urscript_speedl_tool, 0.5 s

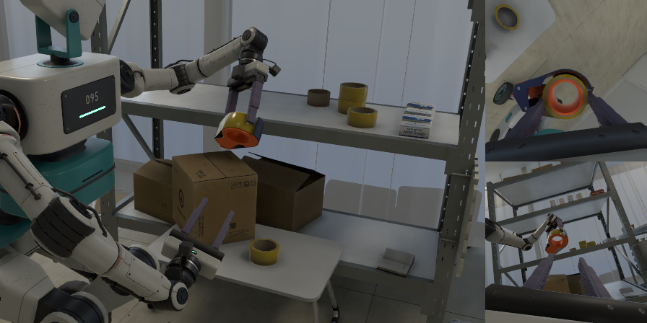R -42 583 1221, 33 -34 88, 91 36 -20, 59. L 6 444 1492, -14 78 -61, 59 -43 -69, 94. Camera 1199, 1 35 94, 100 -3 0

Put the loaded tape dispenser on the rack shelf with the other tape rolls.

speedl(in_tool([0.000, 0.000, 0.000, 0.00, 0.00, 0.00]), a=5) # right
rq_move(138) # right
speedl(in_tool([0.076, -0.045, -0.142, 0.27, 0.35, 0.04]), a=5) # left
rq_move(88) # left
